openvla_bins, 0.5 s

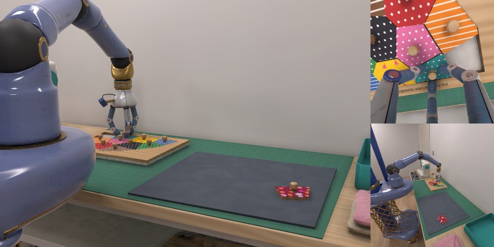R -206 30 1400, 1 98 21, -35 -19 92, 32, tips 0 -24 147, 21 12 146, -20 11 146. Base. Camera 346, -1 -98 -20

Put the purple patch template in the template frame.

128 123 127 128 128 128 62 128 128 128 128 128 128 128 128 128 128 128 128
